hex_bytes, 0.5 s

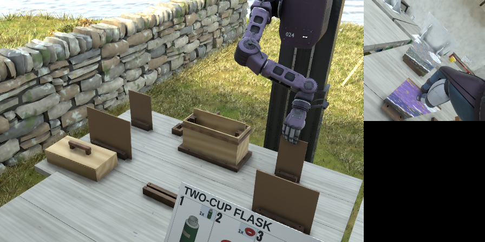R 415 716 1122, -5 100 -7, -51 -9 -85, 0, tips 13 30 104, 16 41 105, 4 41 104, -11 41 102, -24 40 92. Base. Camera 893, 0 49 87, 100 -1 0

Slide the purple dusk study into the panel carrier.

7F980671D800800800FFF800800800800800800800800800800800800800800800800800800
